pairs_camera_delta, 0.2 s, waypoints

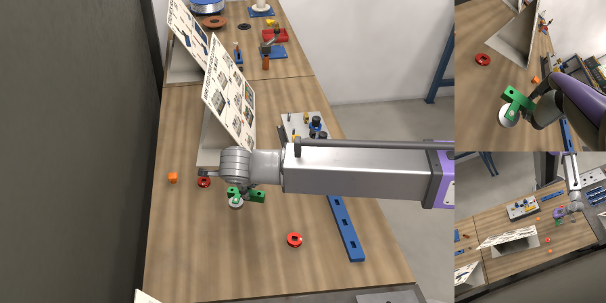R 57 109 998, 10 76 64, 30 -64 71, 0, tips 15 33 121, 16 64 122, 7 33 70, -8 29 65, -17 31 57. Base. Camera 834, -5 -74 -67

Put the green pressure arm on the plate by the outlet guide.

position x=+6 y=-15 z=+8 rotation rx=-0.1 ry=-5.3 rz=-3.9 thumb thumb_x=+4 thumb_y=+33 thumb_z=-17 index index_x=+6 index_y=-33 index_z=-14 middle middle_x=+0 middle_y=+0 middle_z=+0 ring ring_x=-1 ring_y=+0 ring_z=-1 little little_x=+1 little_y=+0 little_z=+1
